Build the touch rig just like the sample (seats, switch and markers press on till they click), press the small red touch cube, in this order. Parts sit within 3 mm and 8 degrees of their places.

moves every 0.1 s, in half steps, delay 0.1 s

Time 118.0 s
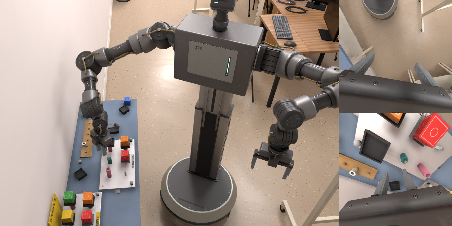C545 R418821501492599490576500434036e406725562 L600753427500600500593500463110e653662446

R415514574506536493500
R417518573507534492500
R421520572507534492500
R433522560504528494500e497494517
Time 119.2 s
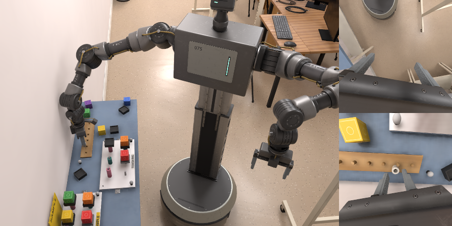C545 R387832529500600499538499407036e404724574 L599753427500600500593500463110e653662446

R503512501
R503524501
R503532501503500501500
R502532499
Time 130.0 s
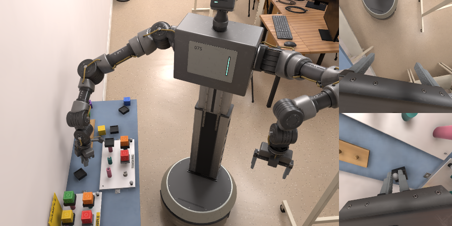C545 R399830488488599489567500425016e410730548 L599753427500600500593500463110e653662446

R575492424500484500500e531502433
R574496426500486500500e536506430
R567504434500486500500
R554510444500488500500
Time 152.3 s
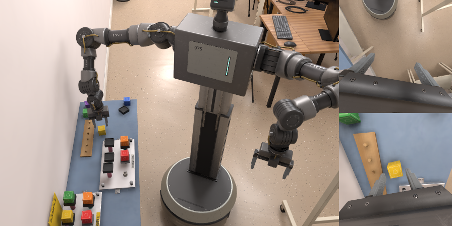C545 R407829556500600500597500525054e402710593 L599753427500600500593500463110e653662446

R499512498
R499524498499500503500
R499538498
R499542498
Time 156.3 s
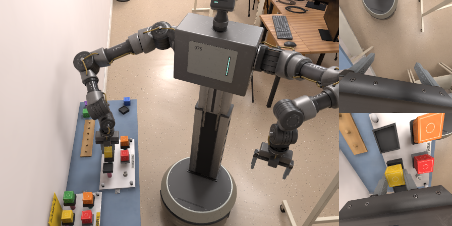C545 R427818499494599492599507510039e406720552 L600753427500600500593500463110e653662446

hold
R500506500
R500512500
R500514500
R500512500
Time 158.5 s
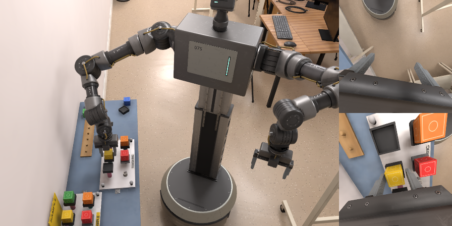C545 R427822499500600500599500511054e408723548 L599753427500600500593500463110e653662446

R501490502
R501472502
R498448501
R498428505500502500500
R489432529502510499500
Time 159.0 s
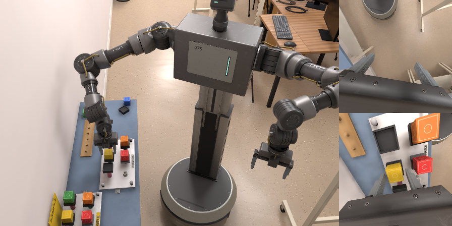C545 R427816499500600500599500511054e407720549 L599753427500600500593500463110e653662446

R472452564502520499500
R459472592500530500500e475466593
R454484601500532500500e479468602
R452490601500534500500e486470603
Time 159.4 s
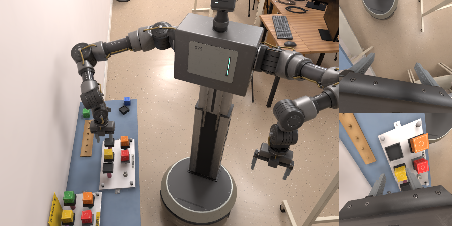C545 R422806510499600500600501497054e402713561 L600753426500600500593500463110e653662446

R454492601500534500500
R458492599500532500500
R458492599502532499500
R457494602502534499500
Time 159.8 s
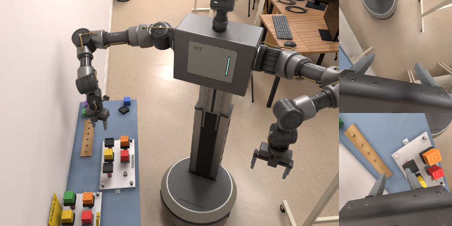C545 R413804531499600500596501473054e400706583 L599753427500600500593500463110e653662446

R454496601499534498500
R454498601500532500500
R454498601500532500500
R455498598500532500500
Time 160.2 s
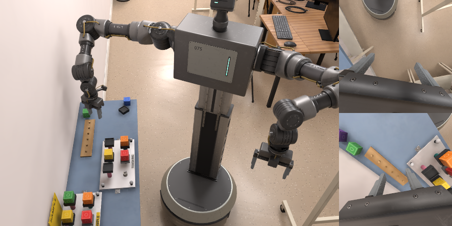C545 R403803553500600500587500450054e403699603 L599753427500600500593500463110e653662446

R456500600500534500500
R456502600500534500500
R456504600500534500500
R456508600500532500500
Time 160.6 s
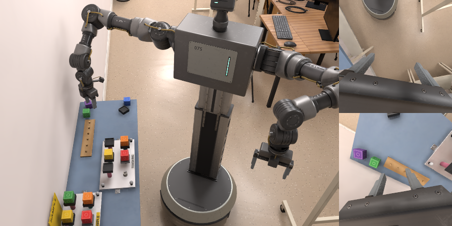C545 R394803574500600500572500431054e408691616 L600753427500600500593500463110e653662446

R456510600500532500500e519486535
R455516598501532502500
R454522596499534503500
R462530586500528500500
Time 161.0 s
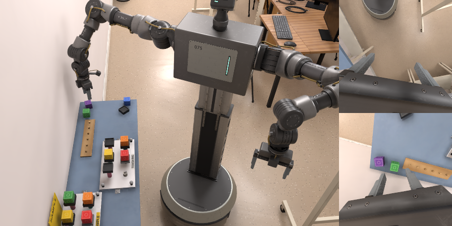C545 R385805592501600500556500417054e412688623 L599753427500600500593500463110e653662446

R471534566500522500500
R483536539501514502500
R491532519501506502500
R498524505
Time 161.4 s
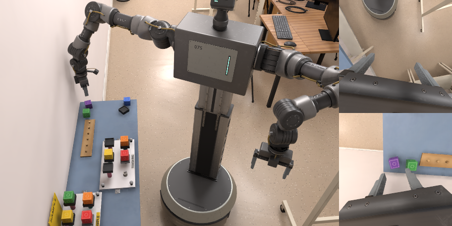C545 R378812609500600500539500408054e411690621 L599753427500600500593500463110e653662446

R500516500
R500508500
hold
hold
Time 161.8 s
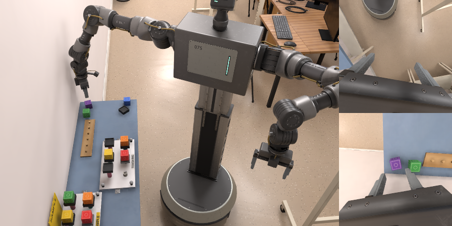C545 R377816609500600500538500408054e410693618 L599753427500600500593500463110e653662446

R502524499
R501550497498502501500
R501566497
R500568500500500500500e481554449
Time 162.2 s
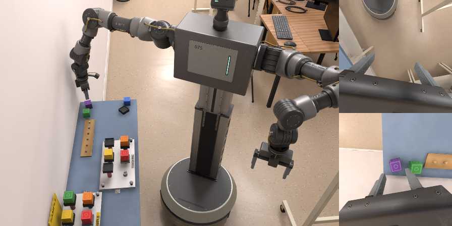C545 R378820609500600500538500408054e408696615 L600753427500600500593500463110e653662446

R502566499e490558454
R502558499e495554465
R503544503e500546480
R502530499e500532487
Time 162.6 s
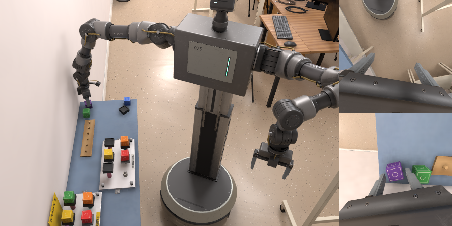C545 R378835609500600500538500407054e405707605 L599753427500600500593500463110e653662446

R501514502
hold
hold
R502500499500500500460
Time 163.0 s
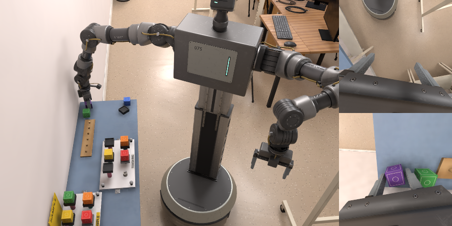C545 R378839609500600500538500407054e405711603 L599753427500600500593500463110e653662446

R502500499500500500460
R500500500500500500460
R500500500500500500460
R500500500500500500490
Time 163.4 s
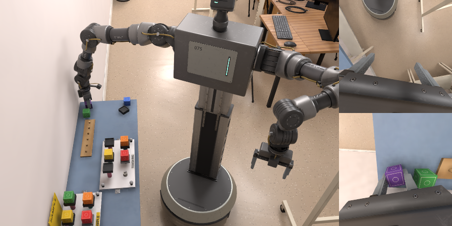C545 R378839609500600500538500407039e405711603 L599753427500600500593500463110e653662446

R500500500500500500490
R500496500500500500490
R500480500
R501460497
R506440484500496500500
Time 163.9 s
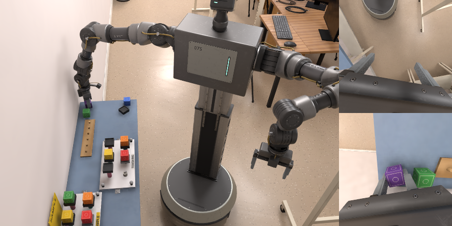C545 R378836609500600500538500407039e405710604 L599753427500600500593500463110e653662446

R515430465500490500500
R525434440500482500500
R533446419500476500500
R536456406501474502500
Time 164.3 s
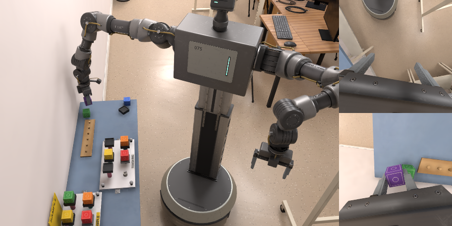C545 R382823600499600500546500411039e406697611 L600753427500600500593500463110e653662446

R537464404501474502500
R538470401501472502500
R540474400501472502500
R540478400501472502500
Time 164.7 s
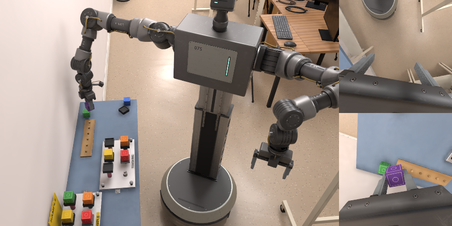C545 R389815579497600500563502422039e407695612 L599753427500600500593500463110e653662446

R540480400500472500500
R539482398500472500500
R541484397499472503500
R541486397499472503500
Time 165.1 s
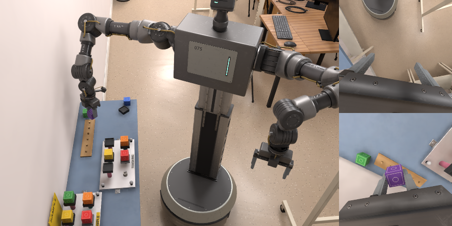C545 R398811558496600499578503437039e404699605 L599753427500600500593500463110e653662446

R542488399501472502500
R541488397501472502500
R541490397499472503500e490526412
R541490397499470503500e494524410
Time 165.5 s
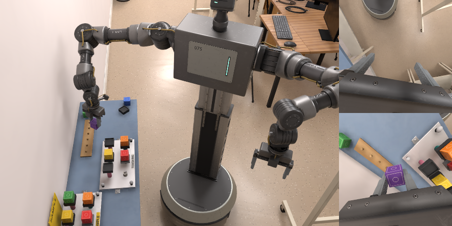C545 R406809537495600498589504454039e401706591 L599753427500600500593500463110e653662446

R540490396499470503500e498524406
R541494397499472503500
R541494397499472503500
R542496399499472503500
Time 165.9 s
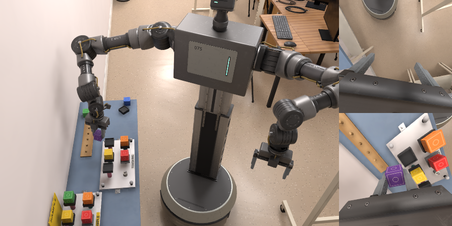C545 R414807518494600496596505472039e401711572 L599753427500600500593500463110e653662446

R543496397498472501500
R543498397498472501500
R541500397499472503500
R536506411499474503500
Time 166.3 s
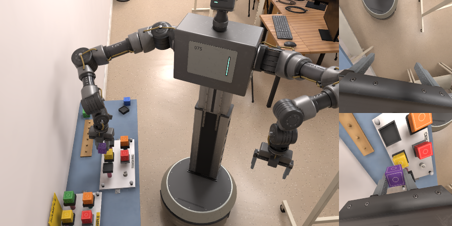C545 R424807493494600494600506495039e405715551 L599753427500600500593500463110e653662446

R529508425498478501500e526502433
R520514449498486501500
R513520470498492501500
R506520489498496501500
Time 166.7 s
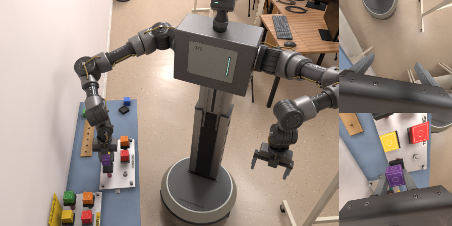C545 R429809479494600493599507508039e411717536 L600753427500600500593500463110e653662446

R501516497
R500510500
hold
hold
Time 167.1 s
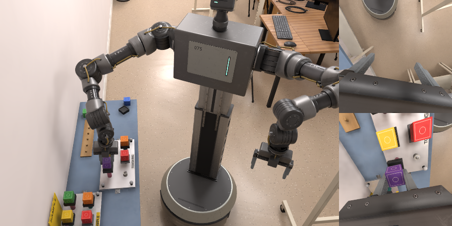C545 R429812478493599492599507510039e412719535 L599753427500600500593500463110e653662446

hold
R501508502
R502516504
R502518504
R501512502
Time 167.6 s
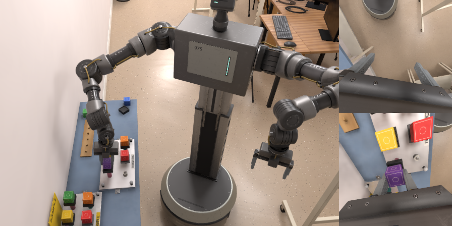C545 R430814479493599492599507509039e412720535 L600753427500600500593500463110e653662446

R502506504501498497500
R505502506503498497500
R503504505506500495500
R501506502510500493500
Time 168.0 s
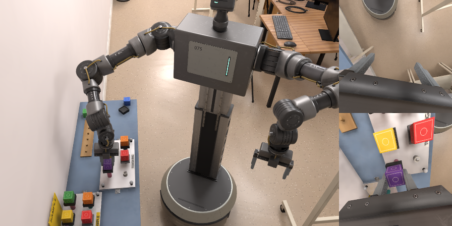C545 R430816479495600493599506510039e413721535 L599753427500600500593500463110e653662446

R500508500511500491500
R499510498508500494500
hold
hold
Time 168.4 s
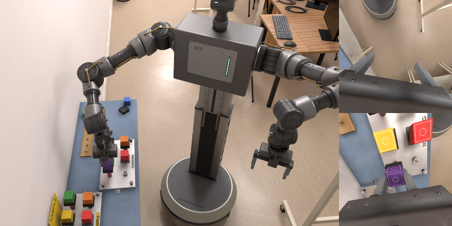C545 R430817479500600499599501510039e415722531 L599753427500600500593500463110e653662446

hold
R500502500499500498515
hold
R500502500500500500500
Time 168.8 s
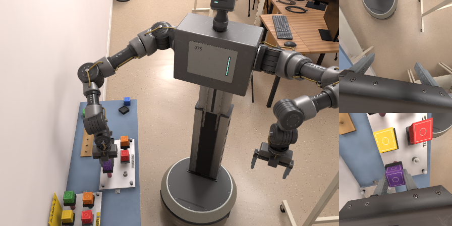C545 R430817479500600499599500510043e415722531 L599753427500600500593500463110e653662446

hold
R500488500
R501470502
R499446503
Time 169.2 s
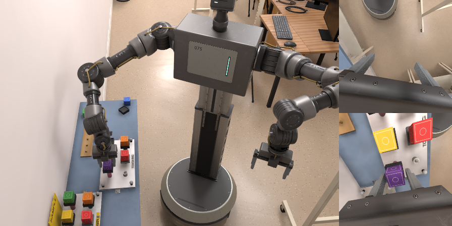C545 R430817479500600499599500510054e415722531 L599753427500600500593500463110e653662446

R496426506500502500500e483452506
R485430529500512500500e472434522
R469460567502526499500e462442555
R458484594502536499500
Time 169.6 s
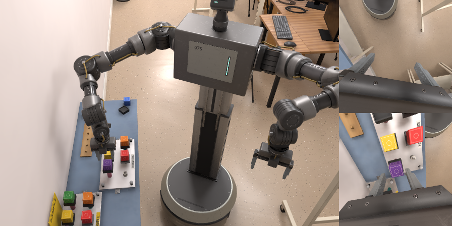C545 R428804481500600499600500507054e410712534 L600753427500600500593500463110e653662446

R453498603502538499500
R451502604500540500500
R454506601500540500500
R454508601500540500500
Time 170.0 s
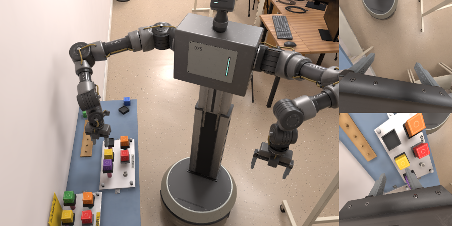C545 R419802502500600500598500480054e403708554 L599753427500600500593500463110e653662446

R456510600499538498500
R454510601500538500500
R454512601502538499500
R454514601502538499500
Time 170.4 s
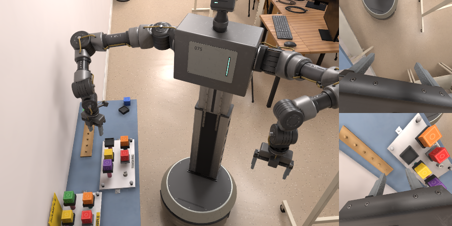C545 R409804523500600500588500452054e400706576 L600753427500600500593500463110e653662446

R452514601500540500500
R455516602500540500500
R455518602500540500500
R454520601500538500500
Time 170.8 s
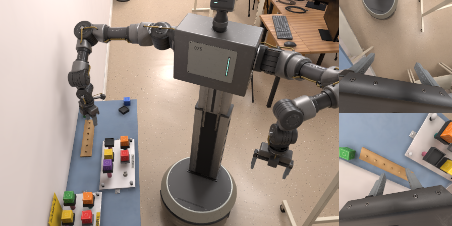C545 R401807542500600500573500432054e401703594 L599753427500600500593500463110e653662446

R452522601500538500500
R453526603500538500500
R453528599500538500500
R455534598500538500500
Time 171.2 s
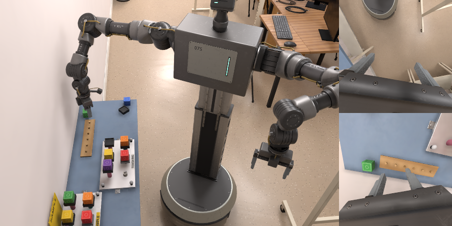C545 R391811563500600500551500414054e404699606 L600753427500600500593500463110e653662446

R456540595501538502500
R462544584501532502500
R471546562498524501500
R484544538498514501500
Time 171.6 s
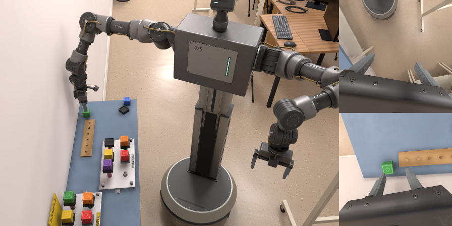C545 R381820585501600500523500403054e405699609 L600753427500600500593500463110e653662446

R493536519
R497526503501502502500
R500516500
hold
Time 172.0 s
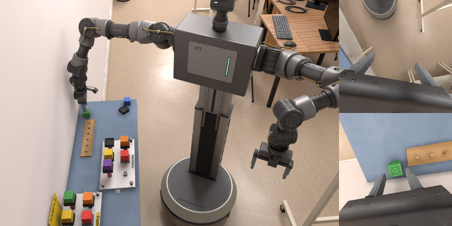C545 R378828590500600500517500401054e405703605 L599753427500600500593500463110e653662446

R502502499
hold
hold
hold
R501510502
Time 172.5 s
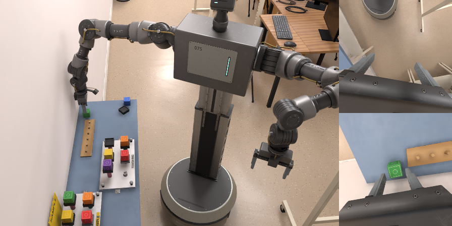C545 R378829590500600500517500401054e404704605 L599753427500600500593500463110e653662446

R501522502
R501536502
R498544501
R500536500
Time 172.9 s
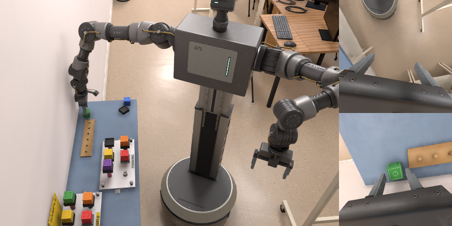C545 R378833590500600500517500401054e404707602 L600753427500600500593500463110e653662446

R500522500
R500508500500500500500
hold
hold
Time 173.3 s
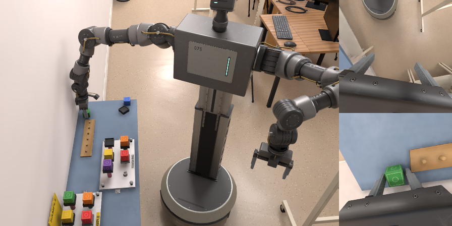C545 R378839590500600500517500401054e404712599 L599753427500600500593500463110e653662446

R500500500500500500460
R500500500500500500460
R500500500500500500460
R500500500500500500490
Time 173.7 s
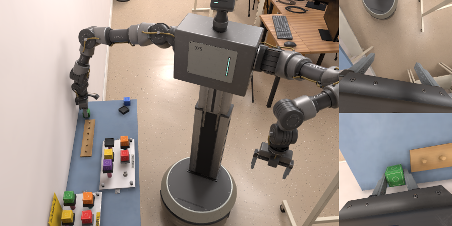C545 R378839590500600500517500401040e404712599 L599753427500600500593500463110e653662446

R500496500500500500490
R502480499500500500490
R505460496500498500500
R513442481500488500500
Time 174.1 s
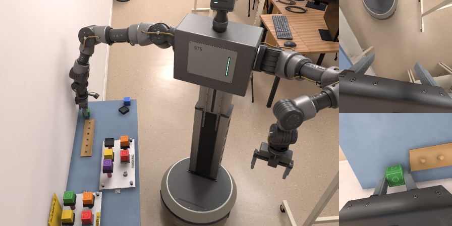C545 R378837590500600500517500401039e404710600 L599753427500600500593500463110e653662446

R523430465500478500500
R532430450501470502500
R539440442501464502500
R541454437501462502500
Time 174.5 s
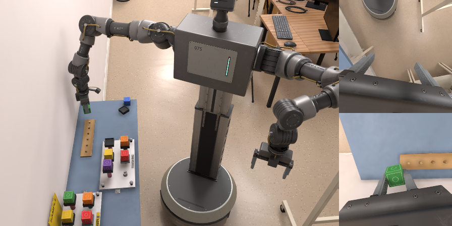C545 R384823582499600500533501406039e405700607 L600753427500600500593500463110e653662446

R541464437501462502500
R541470435501460502500
R543472436501460502500
R542474434501460502500
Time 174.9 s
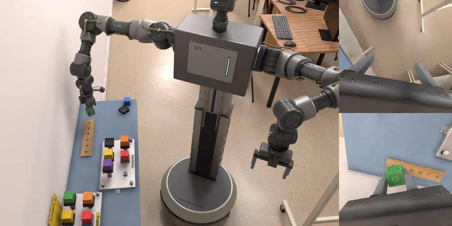C545 R392815569497600500559502419039e405698608 L599753427500600500593500463110e653662446

R543478436501462502500
R543482436501462502500
R541484437501462502500
R541484435498462501500e488512459
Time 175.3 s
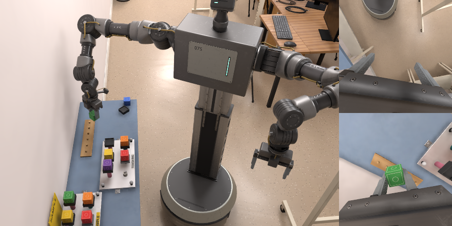C545 R401810556495600500579504439039e404700603 L600753427500600500593500463110e653662446

R543486436498462501500
R541488435499462503500
R542492439499462503500
R541492437499462503500
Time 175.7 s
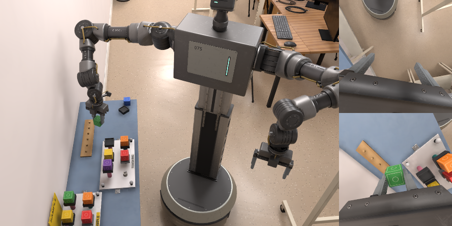C545 R410808542494600497593505463039e402703594 L599753427500600500593500463110e653662446

R543494436499462503500
R543496436498460501500
R542500439498462501500
R538504445498466501500
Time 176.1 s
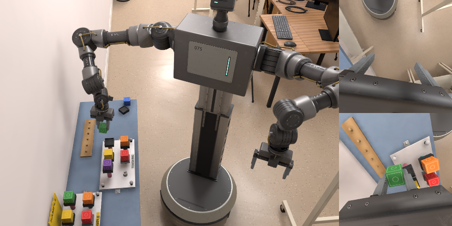C545 R419807529494600494599505491039e400707582 L599753427500600500593500463110e653662446

R531508453499472503500
R522514466498480501500
R513520481498488501500
R506520493e503506483
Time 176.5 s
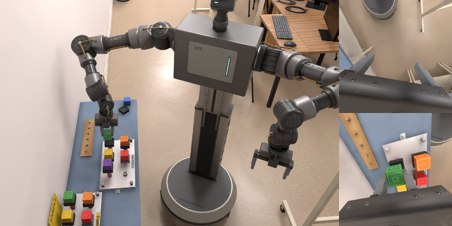C545 R424809520494600493599506508039e401711572 L600753427500600500593500463110e653662446

R504516498
R500510500
hold
hold
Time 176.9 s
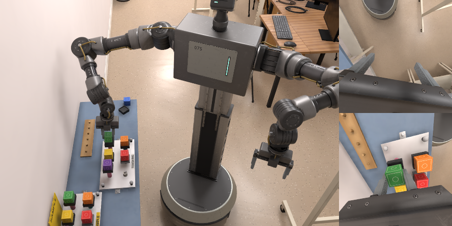C545 R425812519494600492599507510039e401712570 L599753427500600500593500463110e653662446

hold
R502508499
R502514499
R500516500
R501512502
